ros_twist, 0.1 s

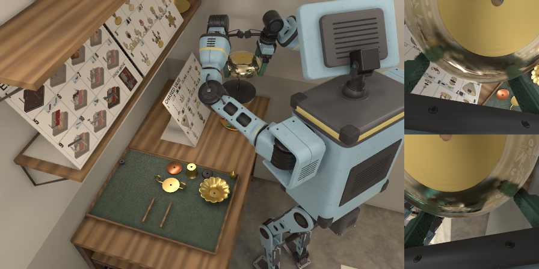R 473 -6 402, 8 14 -99, 88 -47 0, 110. L 542 127 403, -7 -14 -99, -89 46 0, 110. Base. Camera -439 818 1274, 58 -34 -74, -51 -86 -1

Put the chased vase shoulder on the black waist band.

right_twist: {linear: {x: 0.025, y: -0.017, z: -0.007}, angular: {x: 0.00, y: 0.00, z: 0.00}}
right_gripper: {position: 0.110}
left_twist: {linear: {x: 0.025, y: -0.017, z: -0.007}, angular: {x: 0.00, y: 0.00, z: 0.00}}
left_gripper: {position: 0.109}
cmd_vel: {linear: {x: 0.000, y: 0.000}, angular: {z: 0.00}}
